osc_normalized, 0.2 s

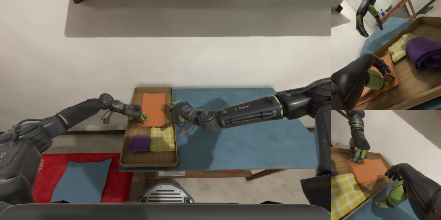R 467 -51 891, 28 19 -94, 77 54 34, 71, tips 15 3 124, 21 90 125, 4 90 125, -13 90 122, -27 91 109. L 493 146 801, 1 -25 -97, -2 97 -25, 3, tips 16 -40 123, 24 -58 124, 5 -58 124, -10 -43 56, -22 -42 51. Base. Head 0 51. Camera 99 1 1410, 62 0 -78, 0 -100 0

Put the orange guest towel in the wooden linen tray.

[0.000, 0.000, 0.000, 0.000, 0.000, 0.000, -0.47, 0.000, 0.000, 0.000, 0.000, 0.000, 0.000, 0.000, 0.000, 0.000, 0.000, 0.000, 0.000, 0.000, 0.000, 0.000, 0.001, 0.017, -0.012, 0.000, 0.000, 0.000, 1.00, 0.000, 0.000, 0.000, 0.000, 0.000, 0.000, 0.000, 0.000, 0.000, 0.000, 0.000, 0.000, 0.000, 0.000, 0.000, 0.000, 0.000, 0.000, 0.000, 0.000]
